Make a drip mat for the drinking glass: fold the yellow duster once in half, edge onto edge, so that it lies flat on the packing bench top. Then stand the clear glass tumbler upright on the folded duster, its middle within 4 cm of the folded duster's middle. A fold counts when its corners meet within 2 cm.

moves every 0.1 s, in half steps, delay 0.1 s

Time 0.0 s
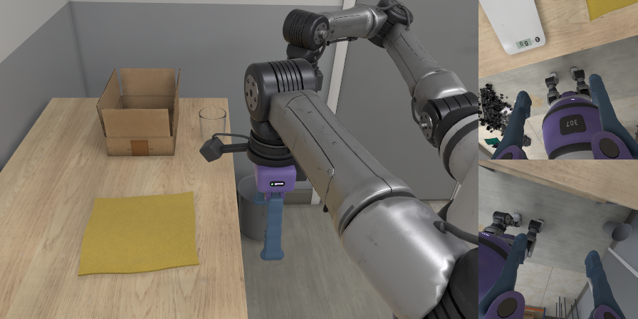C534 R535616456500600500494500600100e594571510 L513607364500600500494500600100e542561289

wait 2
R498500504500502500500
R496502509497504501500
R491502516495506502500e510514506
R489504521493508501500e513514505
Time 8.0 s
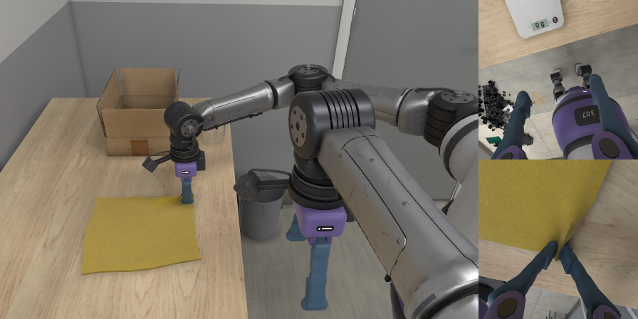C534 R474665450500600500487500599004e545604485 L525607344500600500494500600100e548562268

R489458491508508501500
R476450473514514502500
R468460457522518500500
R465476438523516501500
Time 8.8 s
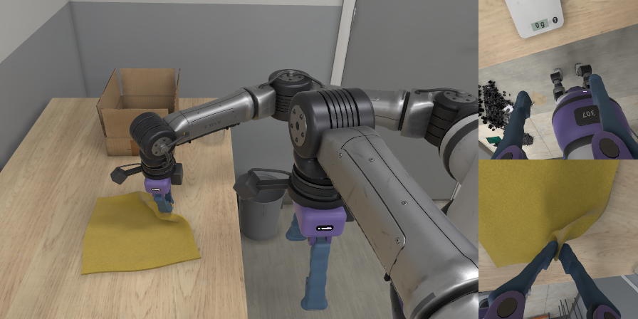C534 R464655429502597525506475597003e531598461 L525607344500600500494500600100e548562269

R491520438525520497500
R502516432523514496500
R515506422520506498500
R530498422515496500500
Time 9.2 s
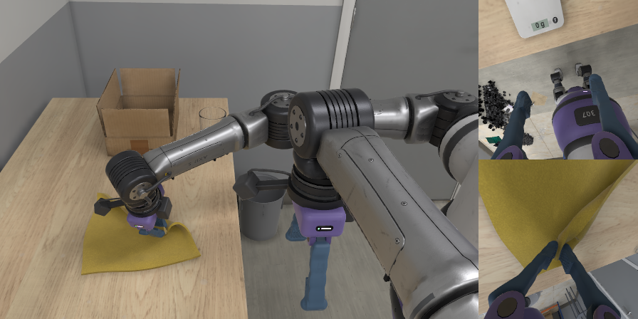C534 R463658413509591541517458589003e526600436 L525607344500600500494500600100e548562269

R542494429509488499500
R551496454510482497500
R554500479512474498500e499478530
R549508503512470498500e498468542
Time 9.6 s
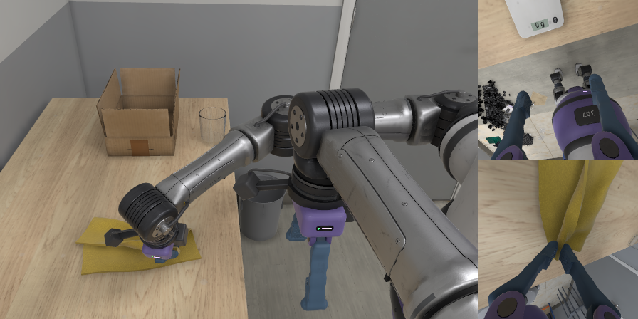C534 R473657400504587550508450586003e526600429 L525607344500600500494500600100e548562269

R541512521510470497500e501470546 Le500502500
R530508543510476497500e504478554
R518498557507484499500
R507498540
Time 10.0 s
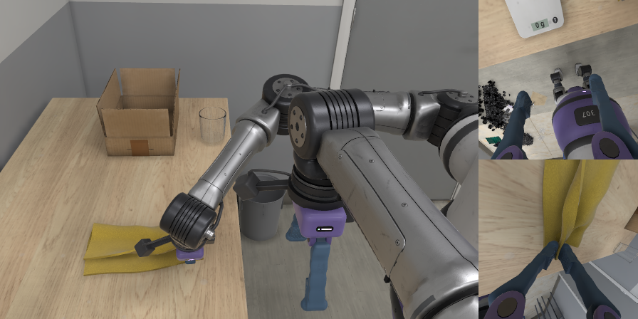C534 R481659406493583556490444582003e526593439 L525607344500600500494500600100e548562268

R501498513
hold
hold
hold
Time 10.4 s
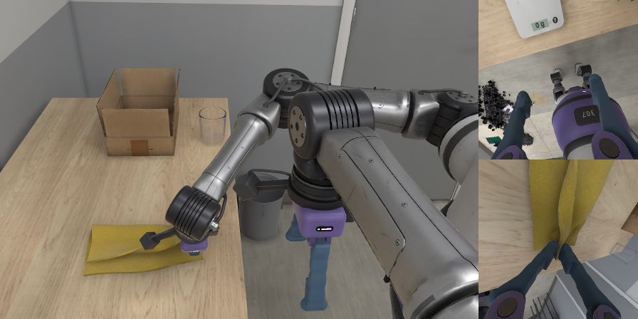C534 R481658410492582556489443582003e527592444 L525607344500600500494500600100e548563269

hold
hold
hold
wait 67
R495484502498500499500
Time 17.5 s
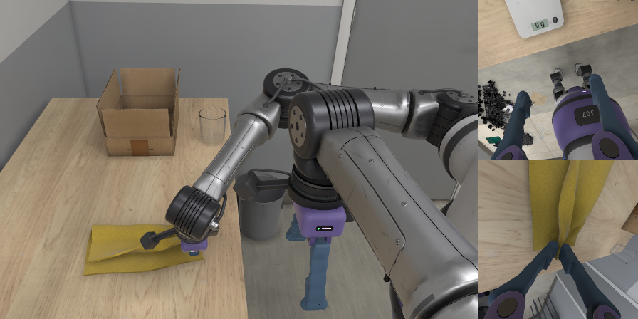C534 R481658410492582556489443582003e527592444 L525607344500600500494500600100e548562269

R489466506494500500500
R484460513489500500500
R483466521487500499500
R485476526490500498500
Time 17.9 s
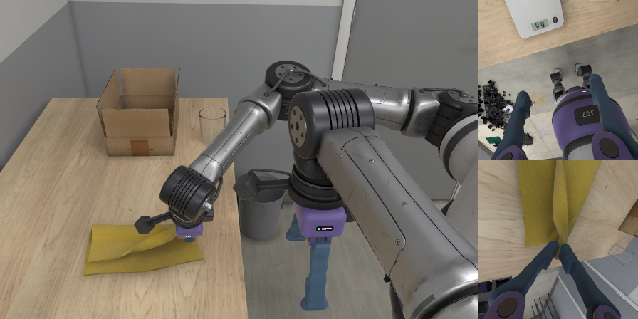C534 R478651412493585551488448585003e527589447 L525607344500600500494500600100e548562269

R488482525492500499500
R492490514
R498498504
hold
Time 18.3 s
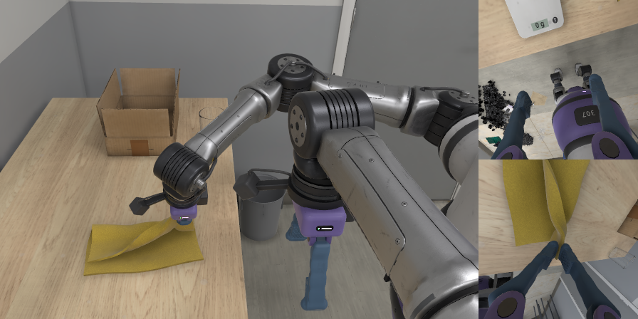C534 R476648416493588547488452587003e529587452 L525607344500600500494500600100e548563268

hold
hold
hold
R502496516498500499500
R504494532
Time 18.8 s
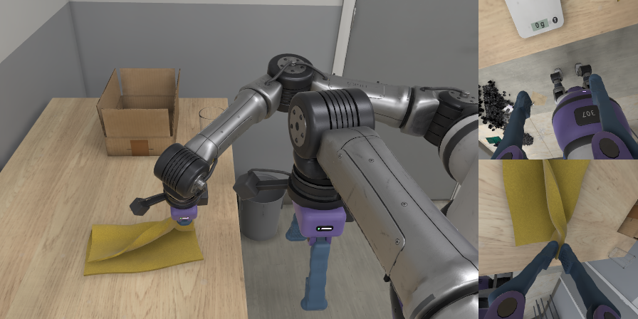C534 R476648416493588547488452587003e529587452 L525607344500600500494500600100e548563269

R507498535498500499500
R508506529
R504506517
hold
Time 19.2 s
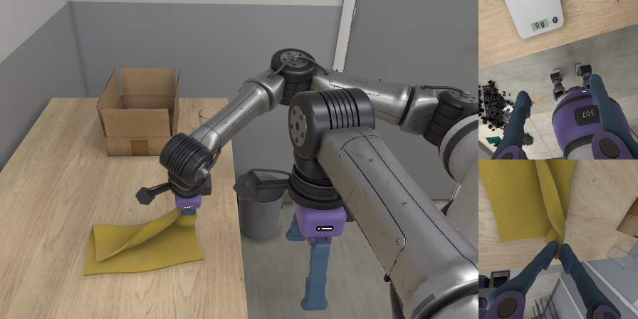C534 R478648423494589546488453588003e531587459 L525607344500600500494500600100e548563268

hold
hold
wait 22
R499508482506500500500
R498518462512500503500
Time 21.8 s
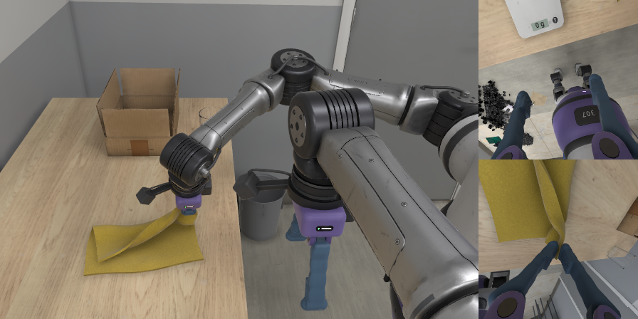C534 R478649423494588547488453587003e531587459 L525607344500600500494500600100e548563269

R501528455514500502500
R505534461513500501500
R513534473510498502500
R518530482506498502500
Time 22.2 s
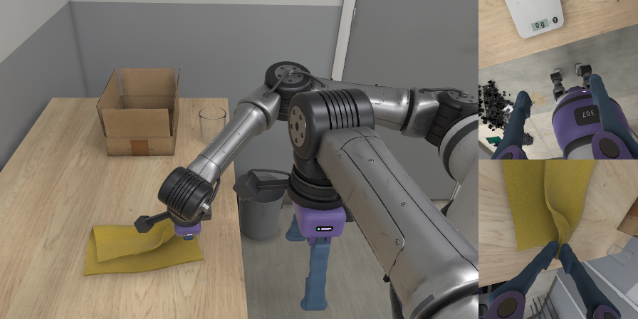C534 R478655414493583555488444582003e528590448 L525607344500600500494500600100e548562269

R513516490502500501500
hold
R500502500
hold
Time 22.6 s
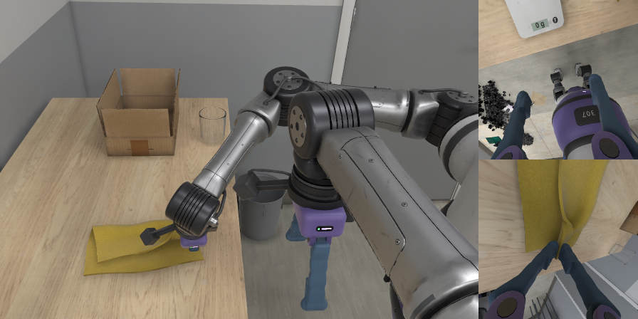C534 R481658412492582557489443581003e527592446 L525607344500600500494500600100e548563269

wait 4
R500500500500500500527
hold
hold
hold
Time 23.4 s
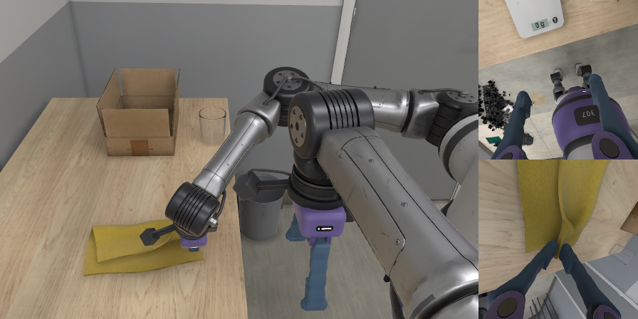C534 R481658412492582556489443581012e527592446 L525607344500600500494500600100e548563269

hold
hold
hold
R501482487e500478489
R499464476499500502500e499464480
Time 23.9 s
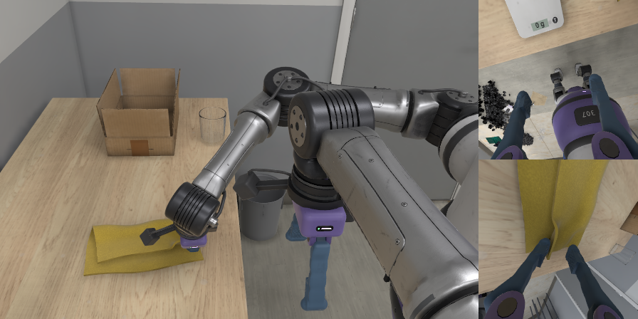C534 R481658412492582557489443581030e527592446 L525607344500600500494500600100e548563269

R489456469489498506500e502466494
R477462471478496511503e505474513
R460472477472494515500
R445482482470494516506
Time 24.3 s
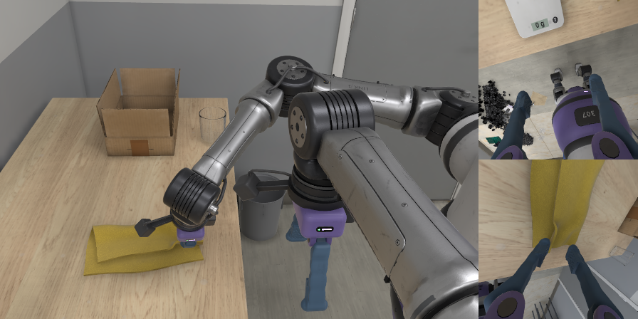C534 R478650406488586549490449586030e527585445 L525607344500600500494500600100e548562268

R436490487468494515500
R434496492470494516500
R433498494470494516500
R434498492470494516504
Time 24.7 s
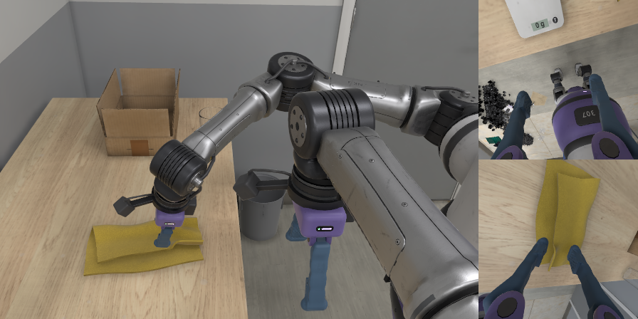C534 R465647403476593528491469595036e528586450 L525607344500600500494500600100e548562268

R434500492470494516500
R434504492470494516500
R436514493472494515500
R438526492478494511500
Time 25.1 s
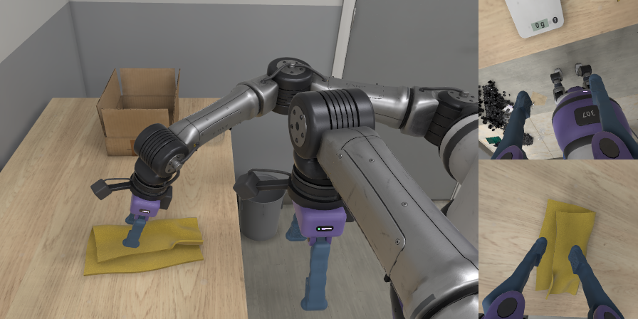C534 R450647402465593505489490599040e529590453 L525607344500600500494500600100e548562268

R449530492488496508500
R461530495
R480520496499500502500
hold
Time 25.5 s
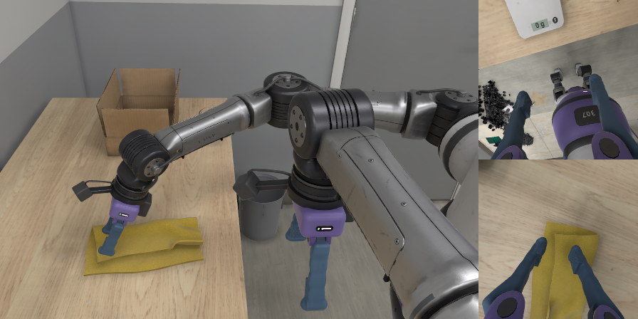C534 R439653400459591495486500599040e527596448 L525607344500600500494500600100e548562269

hold
hold
R497518501
R497538501
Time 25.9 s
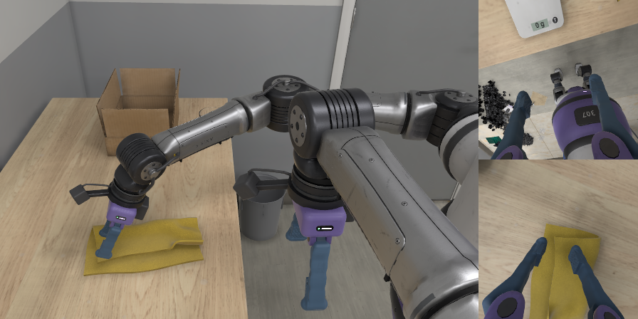C534 R438654400459591495487500599040e527597447 L525607344500600500494500600100e548562268

R498544499
R500536500501500498486
R500520506
R498506510500500500473
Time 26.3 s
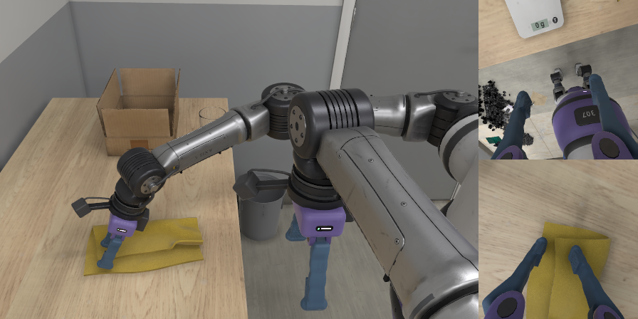C534 R438662400460591495487499599040e527601446 L525607344500600500494500600100e548562268

R499502513
R499502513498500499493
R498500510498500499494
R500500506500500500495
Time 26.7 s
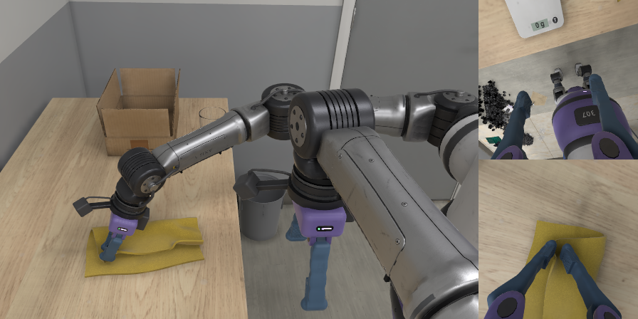C534 R438663403460592495487500599003e527601447 L525607344500600500494500600100e548562268

R498500504
R499498502
hold
hold
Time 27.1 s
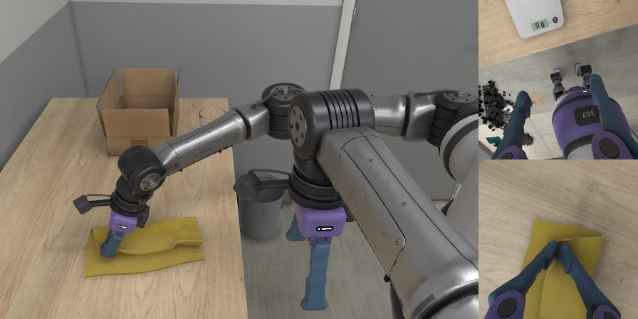C534 R437663404460592495487500599003e527601448 L525607344500600500494500600100e548562268

hold
hold
hold
hold
